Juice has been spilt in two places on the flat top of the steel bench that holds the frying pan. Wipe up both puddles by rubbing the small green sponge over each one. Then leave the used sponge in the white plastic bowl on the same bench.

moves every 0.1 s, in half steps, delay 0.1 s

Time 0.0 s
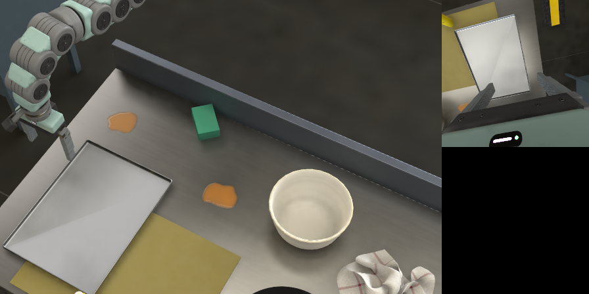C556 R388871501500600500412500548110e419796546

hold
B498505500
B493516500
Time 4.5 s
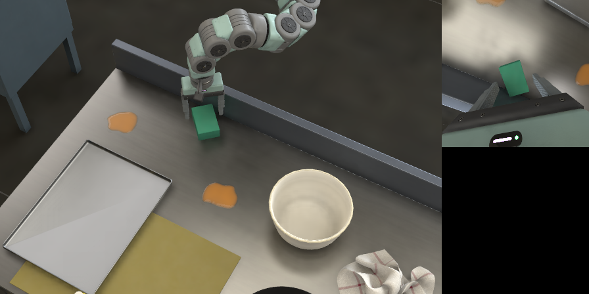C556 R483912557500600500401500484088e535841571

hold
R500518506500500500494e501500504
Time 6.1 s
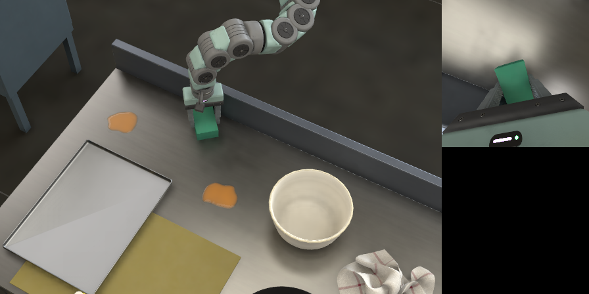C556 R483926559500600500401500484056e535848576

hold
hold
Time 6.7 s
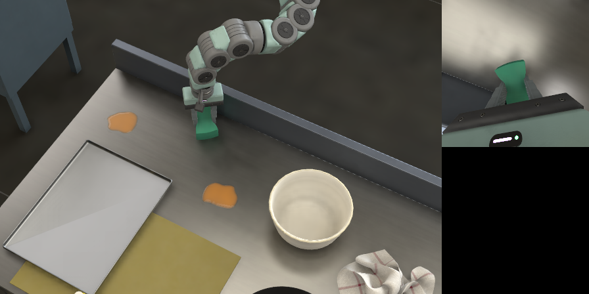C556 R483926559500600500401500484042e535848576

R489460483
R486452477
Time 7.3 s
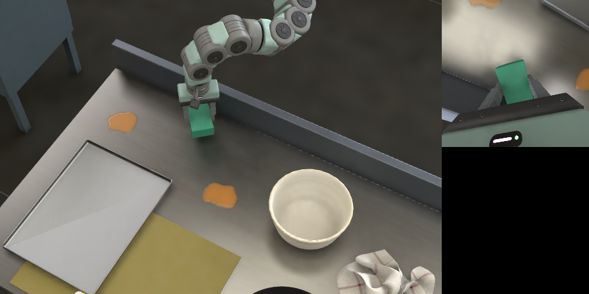C556 R480916555500600500401500484062e532845571

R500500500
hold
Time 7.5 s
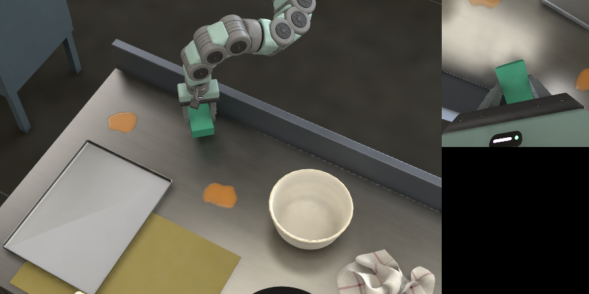C556 R480916555500600500401500484064e531845571

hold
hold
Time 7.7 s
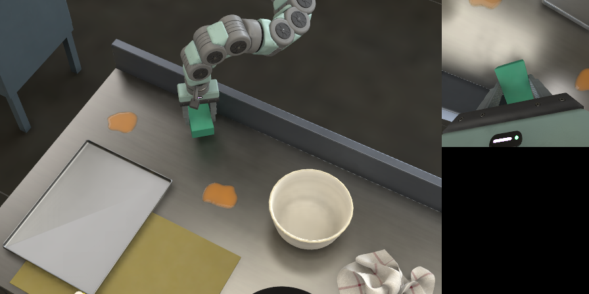C556 R480916555500600500401500484063e531845571

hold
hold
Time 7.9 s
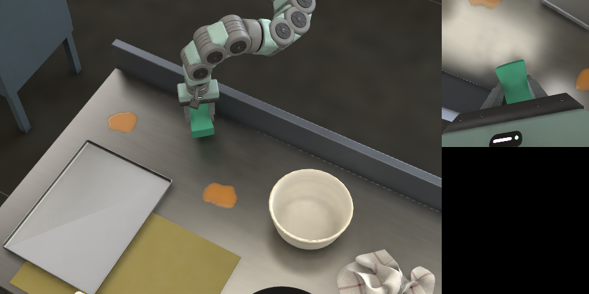C556 R480916555500600500401500484047e531845571

hold
hold
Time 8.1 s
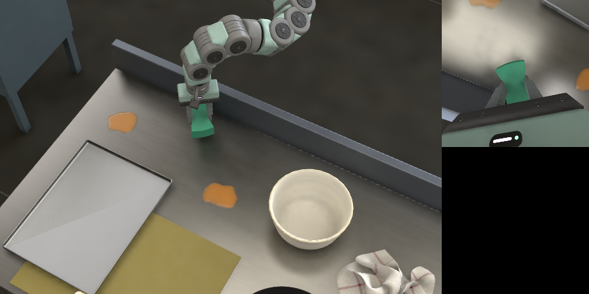C556 R480916555500600500401500484042e531845571

hold
hold
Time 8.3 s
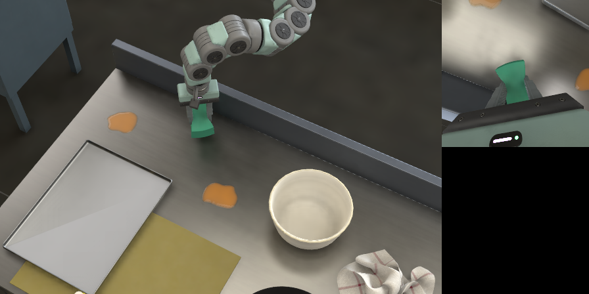C556 R480916555500600500401500484042e531845571

hold
R500500503
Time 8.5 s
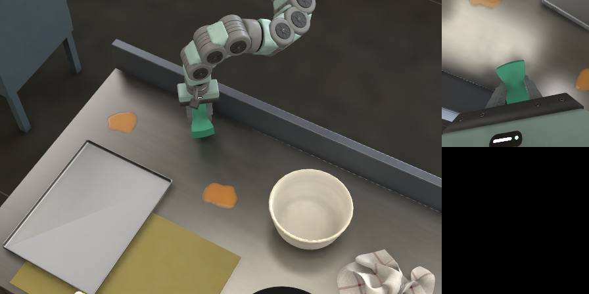C556 R480916555500600500401500484042e531845571

hold
hold
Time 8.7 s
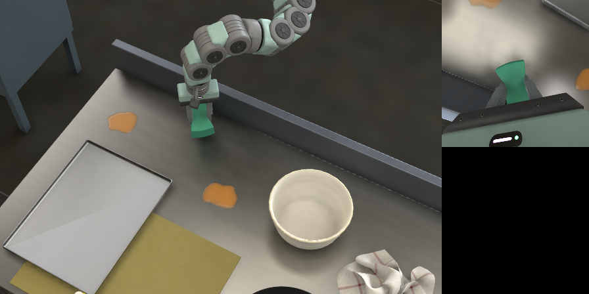C556 R480916555500600500401500484042e531845572

hold
R477494483500504500500
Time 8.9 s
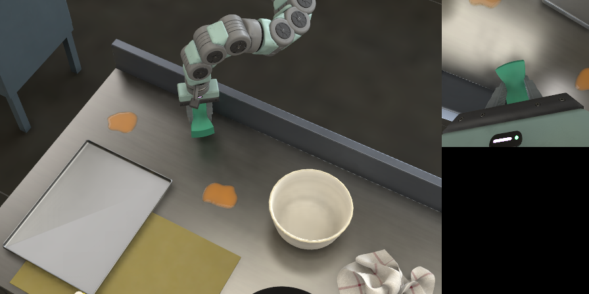C556 R480916555500600500401500484042e531845572

R450490468500510500500
R423484458500514500500e428480459
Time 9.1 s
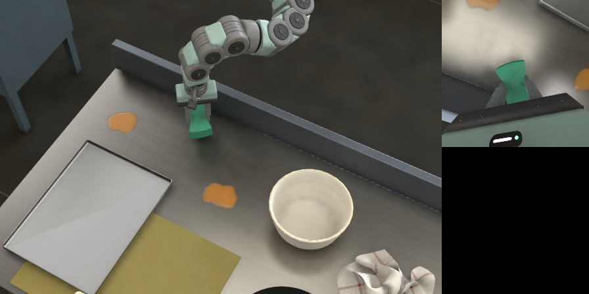C556 R475915552500600500401500488042e526845569

R409484464500518500500e414468459
R395486475499520501500
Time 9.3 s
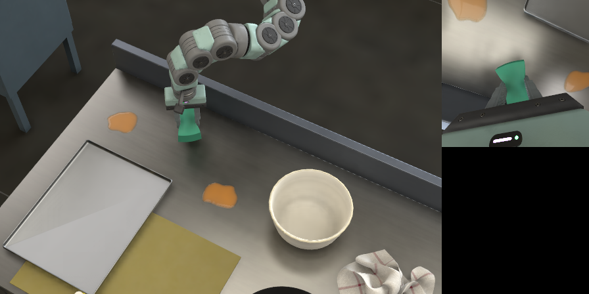C556 R466913547500600501400500494042e517842564

R391496496497522500500
R394508522497524500500
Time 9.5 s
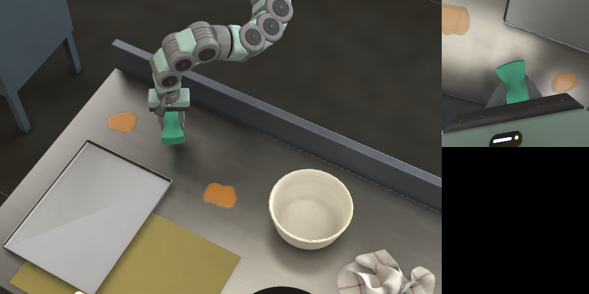C556 R455913547500600501400500502042e506841563

R395516537499526501500e407508520
R411532553499528501500
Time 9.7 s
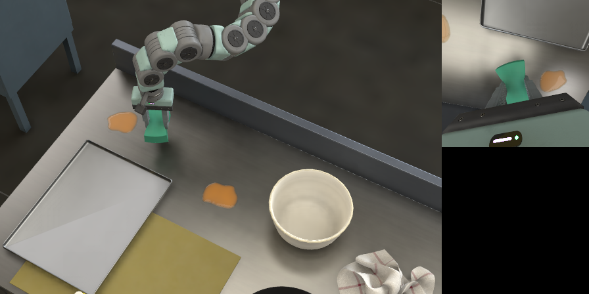C556 R441915551500600501401500514042e496842565

R428548558497526500500e437520538
R449562548497518500500e453520536
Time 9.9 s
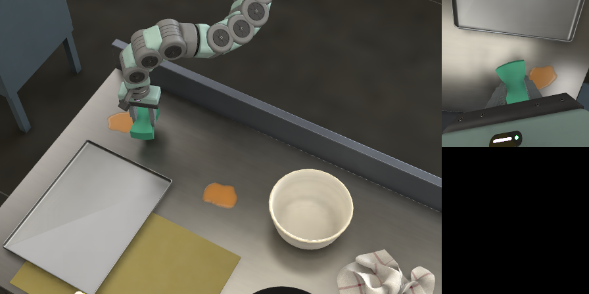C556 R436919556501600501402500521042e488844568

R461562531
R456540519499502501500
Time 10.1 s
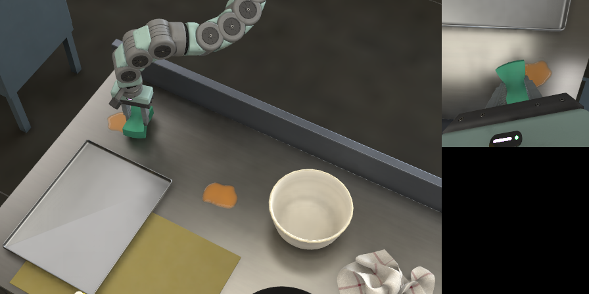C556 R431927560501600501403501524042e484847572

R442514516
R429506520
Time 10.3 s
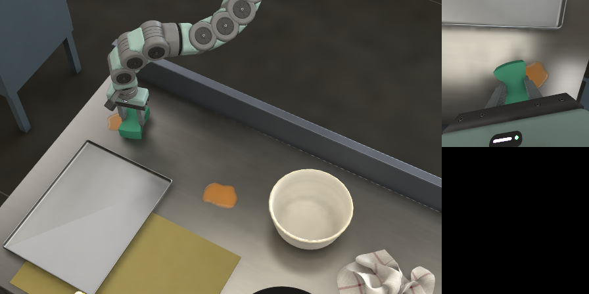C556 R426927561501600501403501524042e478847574

R427506523
R427506523
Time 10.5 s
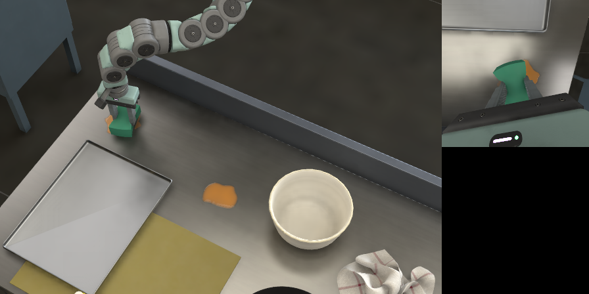C556 R418927563501600501403501524042e470847578

R441506523
R468504521
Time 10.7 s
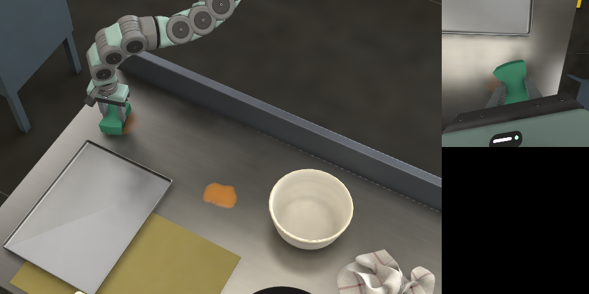C556 R411927565501600501403501524042e463846581

R501506516
R534506503
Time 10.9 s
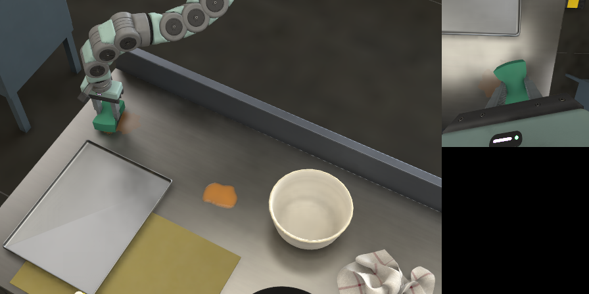C556 R410927567500600500403500524042e463846582

R555506493
R568508486e571506469
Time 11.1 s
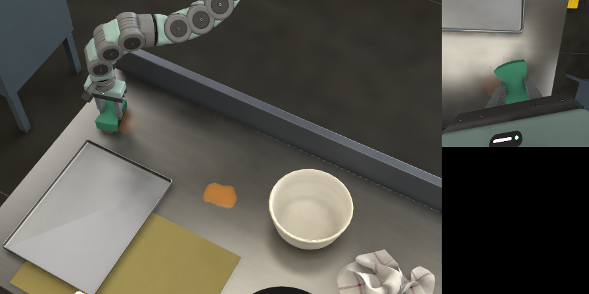C556 R415927567500600500403500524042e468847580

R571508483
R569506484
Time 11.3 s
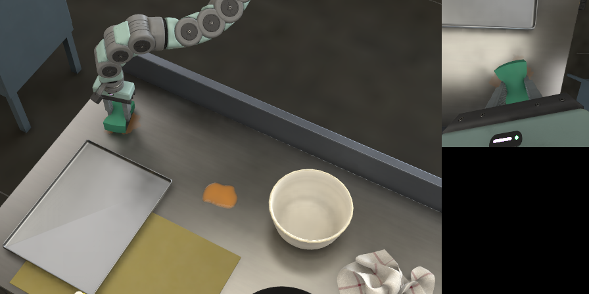C556 R421927565499600500403499525042e476848577

R562504480
R540506474
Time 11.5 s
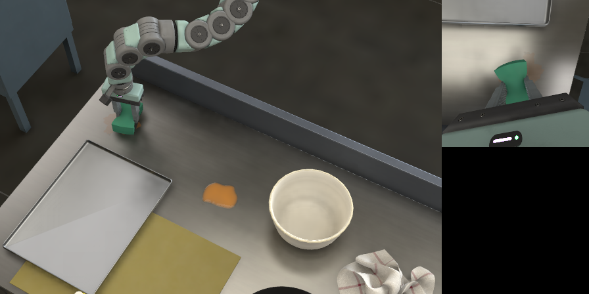C556 R427927563499600500403499525042e482848574

R511508469
R479506482
